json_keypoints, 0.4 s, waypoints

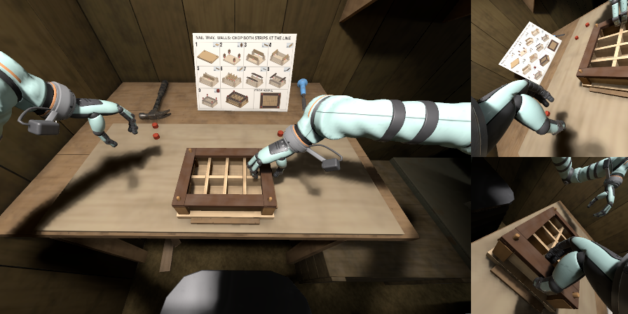R 396 -77 92, -1 0 -100, 0 100 0, 40, tips 13 12 104, 18 66 105, 3 65 105. L 444 280 183, 0 0 -100, -87 50 0, 40, tips 13 -13 105, 18 -66 106, 3 -65 105. Base. Head 1 42. Camera 155 1 459, 63 1 -78, 1 -100 0
{"right": {"points": [397.2, -77.1, 211.7, 395.7, -107.6, 91.7, 395.7, -47.1, 91.6], "thumb": [13.1, 12.4, 104.0], "index": [18.1, 65.6, 105.3], "middle": [3.4, 65.4, 105.0]}, "left": {"points": [444.1, 279.8, 302.7, 417.8, 294.5, 182.7, 469.9, 264.7, 182.7], "thumb": [12.7, -13.0, 104.6], "index": [18.2, -65.8, 105.7], "middle": [2.9, -65.4, 105.0]}, "base": [0.0, 0.0, 0.000], "head": [0.009, 0.733]}

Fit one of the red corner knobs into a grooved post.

{"right": {"points": [396.9, -76.7, 241.5, 395.4, -106.8, 121.5, 395.5, -47.1, 121.4], "thumb": [13.1, 13.4, 104.0], "index": [18.1, 65.5, 105.4], "middle": [3.4, 64.9, 104.8]}, "left": {"thumb": [12.4, -12.5, 104.6]}, "base": [0.2, 0.0, 0.000], "head": [0.011, 0.733]}
